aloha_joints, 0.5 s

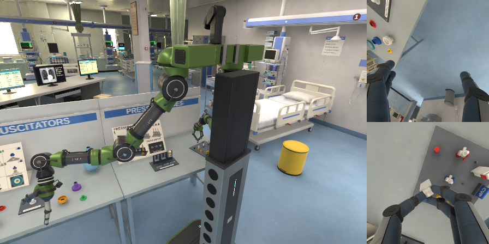R joints 34 8 77 37 -66 111, 498 -429 852, 0 0 -100, -91 -42 0, 4, tips 0 -12 144, 12 14 147, -12 4 144. L joints 63 33 61 -27 -97 -37, 320 819 987, 18 44 -88, -89 -30 -34, 126, tips 0 75 145, 12 -73 147, -12 -73 147. Torso joints 771. Base. Camera -603 794 1717, 67 -63 -39, -68 -73 2
[1.107, 0.580, 1.065, -0.475, -1.697, -0.648, 1.00, 0.000, 0.075, 0.145, 0.012, -0.073, 0.147, -0.012, -0.073, 0.147, 0.596, 0.132, 1.341, 0.650, -1.152, 1.930, 0.03, 0.000, -0.012, 0.144, 0.012, 0.014, 0.147, -0.012, 0.004, 0.144, 0.771, 0.000, 0.000, 0.000]

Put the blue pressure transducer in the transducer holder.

[1.107, 0.580, 1.065, -0.475, -1.697, -0.647, 1.00, 0.000, 0.075, 0.145, 0.012, -0.073, 0.147, -0.012, -0.073, 0.147, 0.278, -0.045, 1.786, 0.484, -1.278, 2.204, 0.00, 0.000, -0.006, 0.141, 0.012, 0.002, 0.142, -0.012, 0.005, 0.144, 0.771, 0.000, 0.000, 0.000]
